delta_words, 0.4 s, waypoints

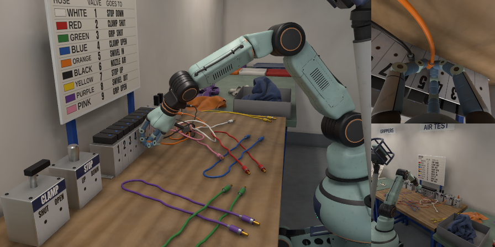R -138 409 1080, -52 82 25, -43 0 -90, 5, tips 0 -20 146, 7 3 145, -3 4 145. Base. Camera 461, 0 30 95, 100 1 0

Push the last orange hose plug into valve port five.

R left 18 away 5 tipaway 0 open 29t500530482i466481467m531480467 B500500500
